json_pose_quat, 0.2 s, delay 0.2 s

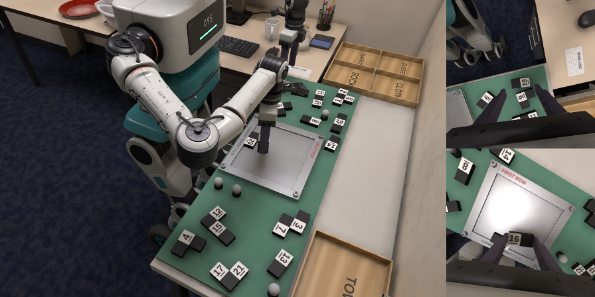R 375 -77 89, -1 0 -100, 32 -95 0, 66. L 310 324 108, 0 0 -100, 10 100 0, 79. Base. Camera 586 -760 788, -32 62 -72, 89 45 -1
{"right": {"position": [0.375, -0.077, 0.089], "rotation": [0.000, -0.986, -0.164, 0.003], "gripper": 0.066}, "left": {"position": [0.310, 0.324, 0.108], "rotation": [0.001, 0.049, 0.999, -0.002], "gripper": 0.079}, "base": [0.000, 0.000, 0.000]}

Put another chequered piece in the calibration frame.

{"right": {"position": [0.360, -0.038, 0.075], "rotation": [0.000, -1.000, -0.025, -0.001], "gripper": 0.061}}
